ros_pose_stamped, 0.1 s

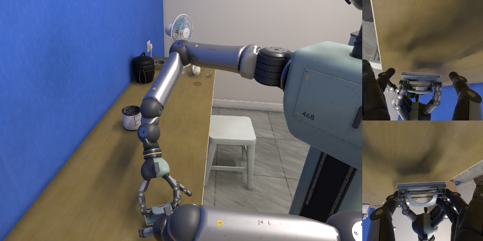R 505 -259 72, 24 64 -74, -94 35 0, 89, tips 0 -55 149, 23 104 128, 0 52 148, -23 35 148. L 533 -193 57, -22 -60 -77, 94 -34 -1, 116, tips 0 67 145, 23 -103 129, 0 -67 146, -23 -103 129. Camera 795 233 724, -51 -69 -52, -80 60 1
right_pose: {position: {x: 0.5049, y: -0.2585, z: 0.0720}, orientation: {x: -0.532, y: 0.764, z: 0.208, w: 0.299}}
right_gripper: {position: 0.0889}
right_thumb: {thumb_x: 0.0000, thumb_y: -0.0550, thumb_z: 0.1489}
right_index: {index_x: 0.0230, index_y: 0.1036, index_z: 0.1283}
right_middle: {middle_x: 0.0000, middle_y: 0.0515, middle_z: 0.1476}
right_ring: {ring_x: -0.0230, ring_y: 0.0348, ring_z: 0.1483}
left_pose: {position: {x: 0.5332, y: -0.1927, z: 0.0574}, orientation: {x: 0.768, y: 0.542, z: -0.281, w: 0.194}}
left_gripper: {position: 0.1164}
left_thumb: {thumb_x: 0.0000, thumb_y: 0.0673, thumb_z: 0.1448}
left_index: {index_x: 0.0230, index_y: -0.1031, index_z: 0.1288}
left_middle: {middle_x: 0.0000, middle_y: -0.0668, middle_z: 0.1463}
left_ring: {ring_x: -0.0230, ring_y: -0.1031, ring_z: 0.1288}

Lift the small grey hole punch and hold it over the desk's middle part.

right_pose: {position: {x: 0.5052, y: -0.2584, z: 0.0725}, orientation: {x: -0.532, y: 0.765, z: 0.208, w: 0.299}}
right_gripper: {position: 0.0737}
right_thumb: {thumb_x: 0.0000, thumb_y: -0.0380, thumb_z: 0.1494}
right_index: {index_x: 0.0230, index_y: 0.1037, index_z: 0.1286}
right_middle: {middle_x: 0.0000, middle_y: 0.0368, middle_z: 0.1476}
right_ring: {ring_x: -0.0230, ring_y: 0.0216, ring_z: 0.1462}
left_pose: {position: {x: 0.5338, y: -0.1920, z: 0.0579}, orientation: {x: 0.768, y: 0.542, z: -0.281, w: 0.195}}
left_gripper: {position: 0.1168}
left_thumb: {thumb_x: 0.0000, thumb_y: 0.0674, thumb_z: 0.1448}
left_index: {index_x: 0.0230, index_y: -0.1039, index_z: 0.1283}
left_middle: {middle_x: 0.0000, middle_y: -0.0669, middle_z: 0.1462}
left_ring: {ring_x: -0.0230, ring_y: -0.1039, ring_z: 0.1283}
